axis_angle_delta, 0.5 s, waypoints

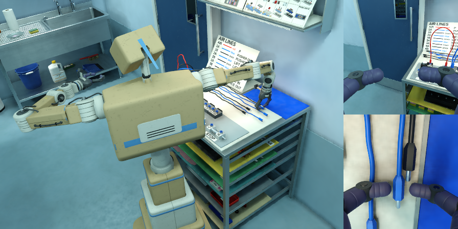R 228 -724 13, 14 4 -99, 27 -96 0, 20, tips 0 -19 129, 0 18 130. L 477 196 372, 64 -76 -9, -76 -65 -1, 40, tips 0 29 130, 0 -28 131. Base. Camera -1152 180 1157, 79 -18 -58, -30 -95 -10

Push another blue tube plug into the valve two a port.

right position: 0.0 -0.1 -0.3; rotation: -0.53 -0.68 0.51 0.2; gripper: 1.2; thumb: 0.0 0.5 0.1; index: 0.0 -0.5 0.1
left position: 0.0 0.0 0.0; gripper: 4.0; thumb: 0.0 0.0 0.0; index: 0.0 0.0 0.0
base: 0.0 0.0 0.0
